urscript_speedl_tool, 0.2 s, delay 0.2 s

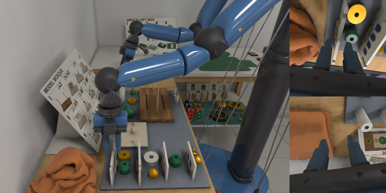R -110 445 1056, -33 94 -7, 21 0 -98, 40. L -92 475 483, 1 99 -14, 100 0 4, 26. Base. Camera 574, 1 51 86, 100 -2 0

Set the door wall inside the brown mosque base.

speedl(in_tool([0.000, 0.000, 0.000, 0.00, 0.00, 0.00]), a=5) # right
rq_move(147) # right
speedl(in_tool([0.002, -0.001, 0.051, 0.00, 0.00, 0.00]), a=5) # left
rq_move(184) # left
set_base([0.000, 0.000, 0.00])
